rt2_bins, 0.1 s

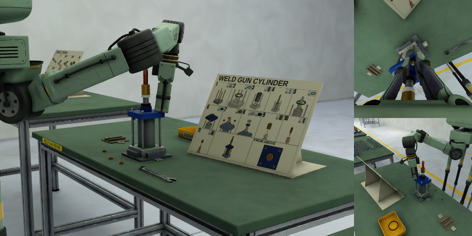R 702 32 170, -10 10 -99, -57 -82 -3, 12. Base. Camera -193 -1353 408, 56 81 -17, 82 -57 0

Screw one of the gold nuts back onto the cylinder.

0 128 128 128 128 128 127 207 128 128 128
